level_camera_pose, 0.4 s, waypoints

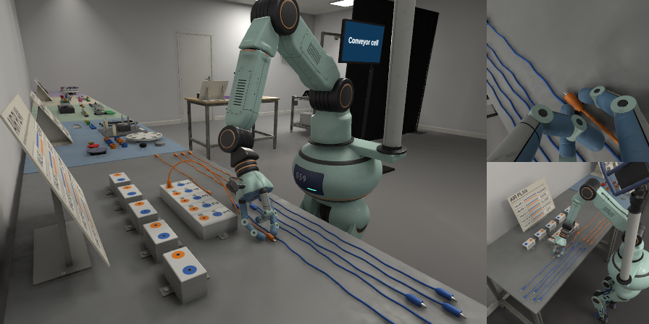R 65 366 619, 33 75 -57, -38 66 65, 28, tips 0 28 103, 13 15 147, -15 8 146. Base. Camera 390, 0 30 95, 100 -1 0
R516591405533575443462566565028t500500500i500500500m500500500 B500500500

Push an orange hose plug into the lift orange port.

R515592404533575443462566565027i504488500
